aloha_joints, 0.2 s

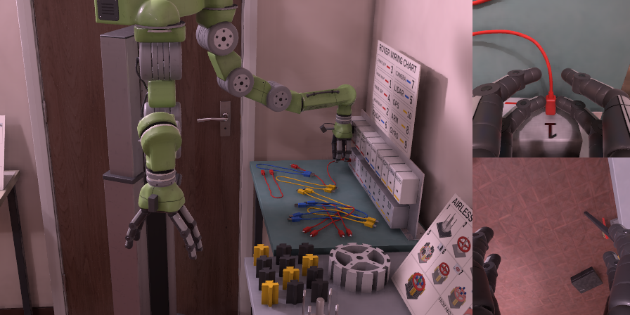R joints 63 5 74 40 105 165 38, 297 -616 266, 0 0 -100, 100 7 0, 126, tips 18 -74 147, 18 74 147, -18 74 147, -18 -74 147. L joints 46 24 29 38 35 -110 -74, 451 577 57, -1 1 -100, -43 90 1, 22, tips 18 19 147, 18 -19 146, -18 -13 144, -18 13 145. Torso joints 824. Base. Camera 847 -1629 918, -33 87 -37, 93 36 1
[0.794, 0.416, 0.498, 0.668, 0.612, -1.921, -1.300, 0.17, 0.018, 0.019, 0.147, 0.018, -0.019, 0.146, -0.018, -0.013, 0.144, -0.018, 0.013, 0.145, 1.099, 0.079, 1.290, 0.694, 1.828, 2.881, 0.659, 1.00, 0.018, -0.074, 0.147, 0.018, 0.074, 0.147, -0.018, 0.074, 0.147, -0.018, -0.074, 0.147, 0.824, 0.000, 0.000, 0.000]

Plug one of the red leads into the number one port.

[0.801, 0.356, 0.568, 0.706, 0.647, -1.988, -1.271, 0.17, 0.018, 0.019, 0.147, 0.018, -0.019, 0.146, -0.018, -0.010, 0.143, -0.018, 0.010, 0.144, 1.099, 0.080, 1.290, 0.694, 1.829, 2.880, 0.659, 1.00, 0.018, -0.074, 0.147, 0.018, 0.074, 0.147, -0.018, 0.074, 0.147, -0.018, -0.074, 0.147, 0.825, 0.000, 0.000, 0.000]
